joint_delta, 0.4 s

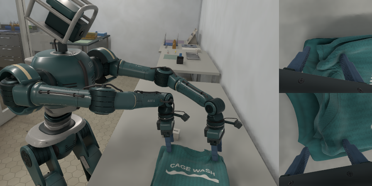R joints 91 -20 -108 57 88 -72 60, 474 172 898, 22 1 -98, 32 -95 7, 76. L joints 84 23 -94 46 87 -70 -154, 665 229 895, 21 -2 -98, 3 -100 3, 68. Torso joints 401. Base. Camera 789 -610 1468, -49 79 -37, 84 54 3

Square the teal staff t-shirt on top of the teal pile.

R538512507520528487498486 L528515500541503475524489 B500500500
